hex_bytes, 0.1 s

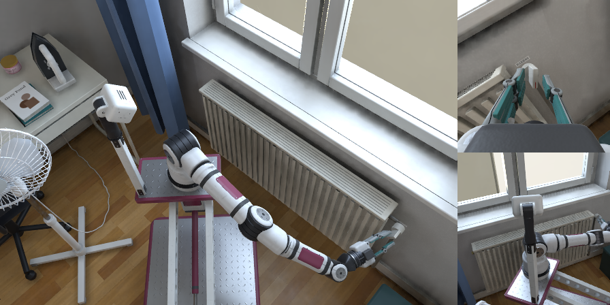R 506 1535 611, 87 6 49, 41 48 -78, 33. Camera 2184, -5 83 56, 100 6 0

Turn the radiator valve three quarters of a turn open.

8027FE84B800800800B8F
